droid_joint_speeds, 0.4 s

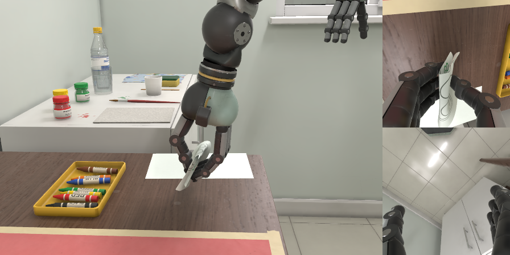R joints 133 -8 -122 69 -71 52 73, 556 51 1007, 0 0 -100, 0 100 0, 126, tips 0 -75 145, 23 74 147, 0 74 147, -23 74 147. L joints -27 112 6 82 -59 14 -49, 485 668 825, 18 12 -98, 80 55 22, 0, tips 0 12 145, 23 -5 146, 0 -6 146, -23 -6 146. Torso joints 585. Camera 13 1084 1088, 72 -62 -29, -65 -76 -1

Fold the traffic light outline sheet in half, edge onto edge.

[0.00, 0.00, 0.00, 0.00, 0.00, 0.00, 0.00, 0.00, 0.000, 0.000, 0.000, 0.000, 0.000, 0.000, 0.000, 0.000, 0.000, 0.000, 0.000, 0.000, 1.03, -0.45, -0.61, 0.42, 0.00, -0.78, -0.09, 1.00, 0.000, 0.000, 0.000, 0.000, 0.000, 0.000, 0.000, 0.000, 0.000, 0.000, 0.000, 0.000, -0.001]
